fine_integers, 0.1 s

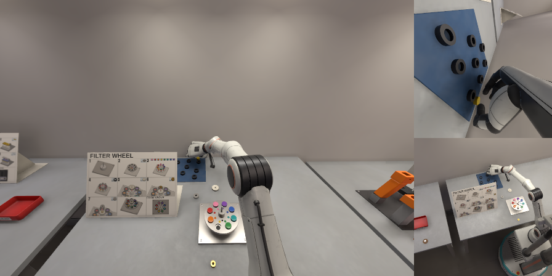R 876 202 29, 69 -8 -72, 11 99 -1, 17, tips 25 40 155, 25 93 157, 9 62 105, -14 57 93, -30 55 85. Base. Camera 34 155 629, 88 -2 -47, -3 -100 0
87552,20161,2899,1213,23730,-621,1668,2471,3955,15474,2473,9313,15653,904,6192,10544,-1357,5700,9337,-2990,5524,8466,0,0,0

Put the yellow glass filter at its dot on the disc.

87728,20081,2910,1183,23587,-556,1618,2474,3963,15474,2471,9294,15652,913,6209,10499,-1361,5707,9333,-2969,5532,8438,6,-21,1
